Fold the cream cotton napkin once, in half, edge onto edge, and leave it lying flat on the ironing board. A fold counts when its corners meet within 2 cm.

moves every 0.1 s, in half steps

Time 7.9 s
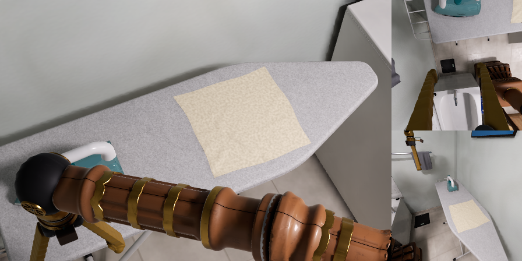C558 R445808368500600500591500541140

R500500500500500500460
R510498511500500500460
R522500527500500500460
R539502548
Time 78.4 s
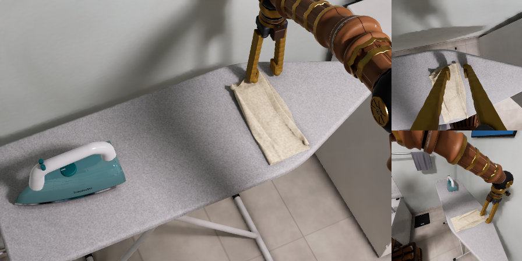C558 R551871530500600500593500537048

R501518502
R510508502
R518502505
R523498507
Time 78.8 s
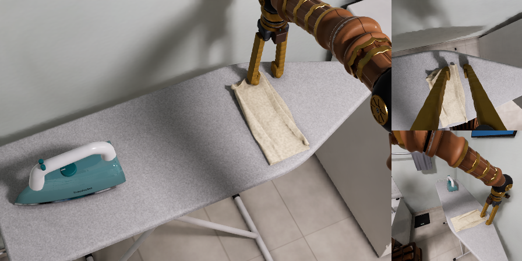C558 R552874531500600500593500537048

R523500507
R523500507
R523500507
R522498505
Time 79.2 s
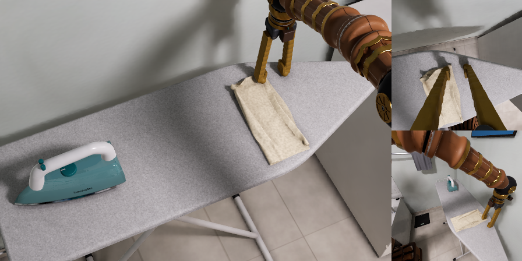C558 R557874532499600500593500537048

R520498504
R512498503
R505500502
hold
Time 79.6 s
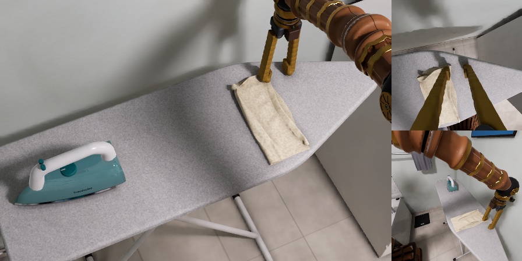C558 R560874533499600501593500537048

hold
hold
R497486499
R494472496
R482460491
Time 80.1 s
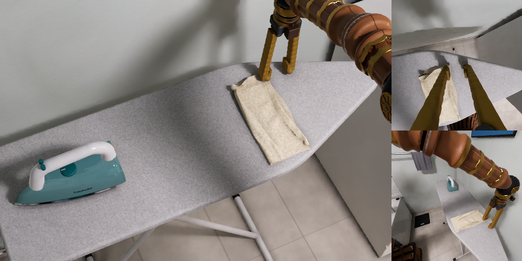C558 R560871533500600501593500537048

R466456485
R448458476
R436468469
R427482464
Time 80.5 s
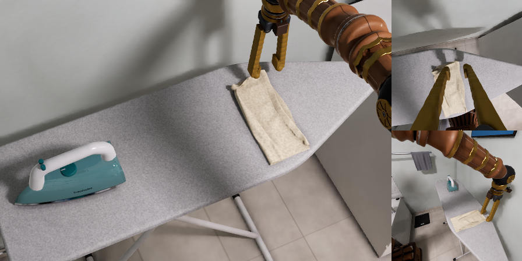C558 R550863528500600501593500537048

R426496462
R436510469
R450520475
R471526485
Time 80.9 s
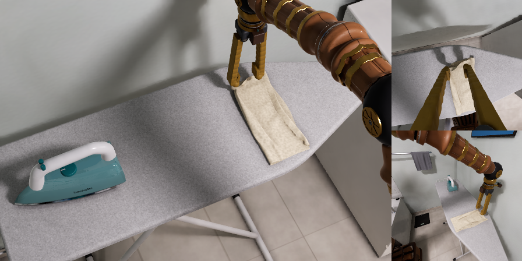C558 R536864521500600501593499537048

R488524494
R503524501
R511524504
R513522505
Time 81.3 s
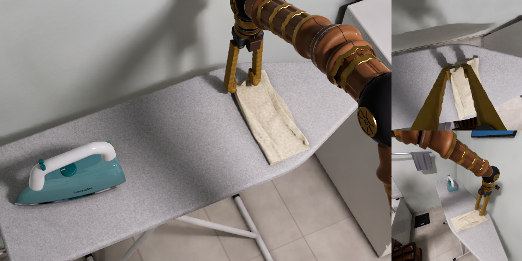C558 R535870521500600501593500537048

R511520504
R508516503
R505512502
hold
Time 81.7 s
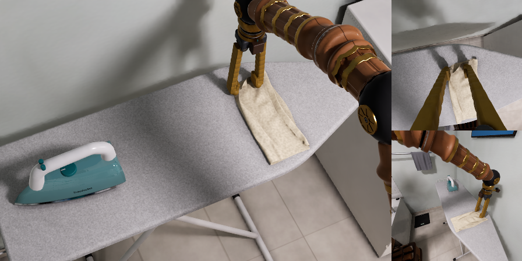C558 R537873522499600500593500537048

hold
hold
R500498500
R502488499
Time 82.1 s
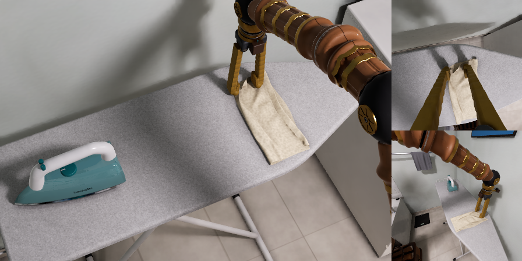C558 R537873522500600501593500537048

R504476498
R508460494
R515450490
R529440482
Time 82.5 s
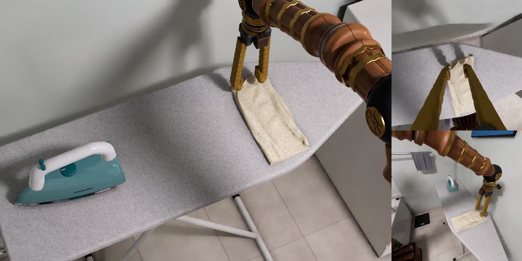C558 R540864520499600501593500537048

R542440473
R547450473
R544462476
R534476479
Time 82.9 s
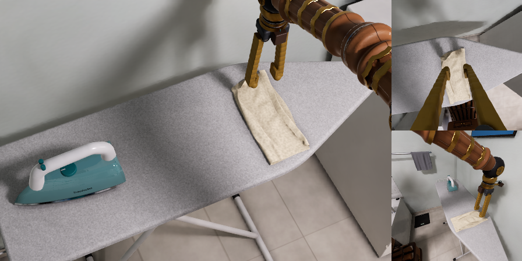C558 R549855514499600501593501537048

R523482484
R512492492
hold
hold
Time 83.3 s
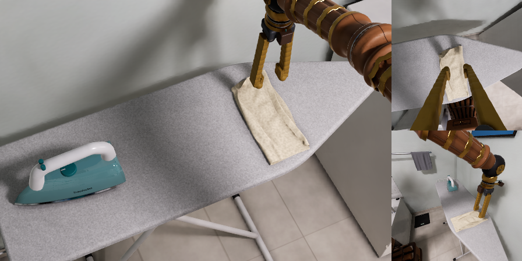C558 R551853513499600501593500537048

hold
R489508492
R476518483
R464530475
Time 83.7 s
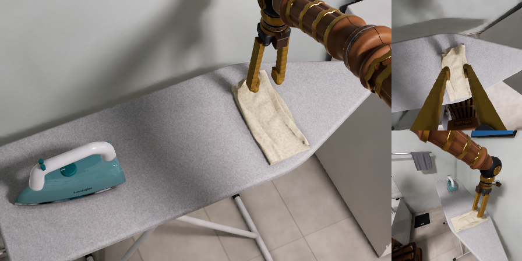C558 R548856511500600501593500537048

R457538472
R465546474
R475546481
R489540490
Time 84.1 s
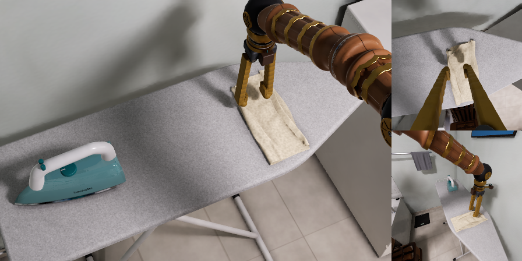C558 R541866506500600501593500537048

R501530497
R510526502
R511524504
R511520504
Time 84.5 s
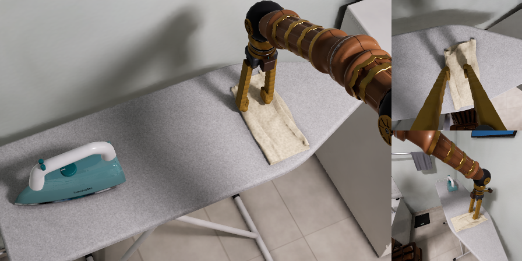C558 R543871506500600500593500537048

R510516502
R507512501
R504508503
hold
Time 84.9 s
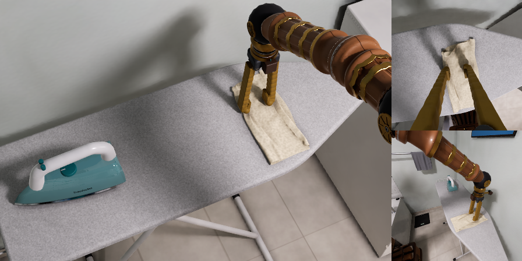C558 R544874507500600500593500537048

hold
hold
R500498500
R500486500
R501470502500500500540
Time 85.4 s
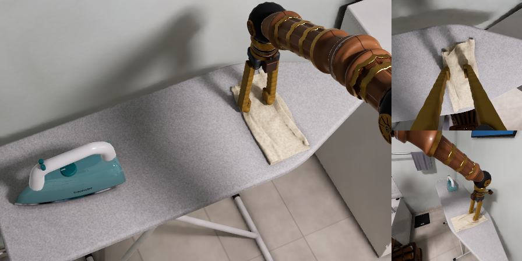C558 R544872507500600501593500537048

R504450503500500500540
R504434505500500500540
R506418513500500500540
R511410517500500500540
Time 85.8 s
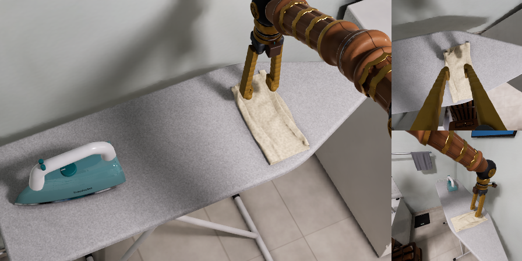C558 R546857509499600501593500537055

R515406522500500500539
R518406527
R518414529
R517424530
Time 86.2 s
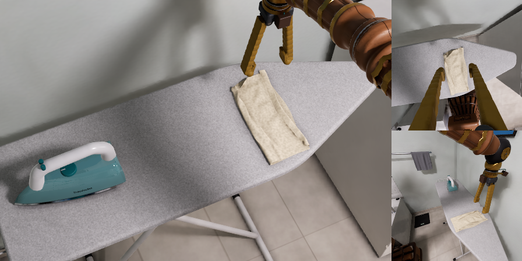C558 R549837515499600501593500537090

R514440524
R511456519
R507476510
hold
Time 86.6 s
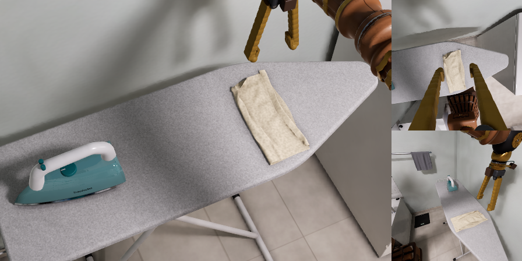C558 R551829518499600501593500537090

hold
hold
hold
hold
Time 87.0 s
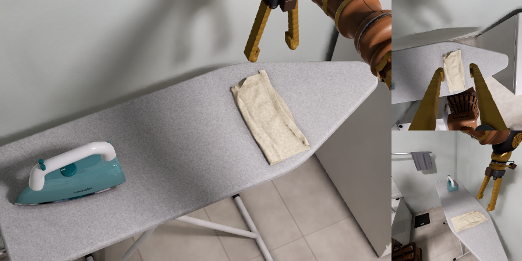C558 R551829518499600501593500537090

hold
hold
hold
hold
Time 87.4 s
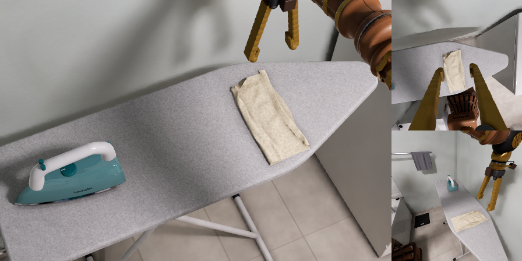C558 R551829518499600501593500537090

done
